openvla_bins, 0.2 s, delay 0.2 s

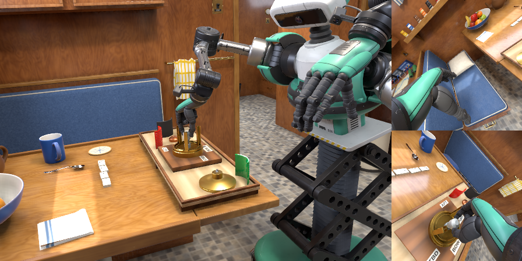R -32 8 1093, 5 95 31, -63 -22 75, 10, tips 9 29 124, 16 63 125, 6 45 63, -10 43 56, -22 42 51. L 231 -24 566, 5 95 32, 94 -16 31, 96, tips 15 12 123, 21 -106 124, 4 -106 125, -13 -107 122, -28 -104 102. Base. Camera 471, -5 -95 -32

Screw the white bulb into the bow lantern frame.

128 128 129 128 129 127 0 128 128 128 128 128 128 128 128 128 128 128 128 128 128 128 128 128 128 128 128 128 255 128 128 128 128 128 128 128 128 128 128 128 128 128 128 128 128 128 128
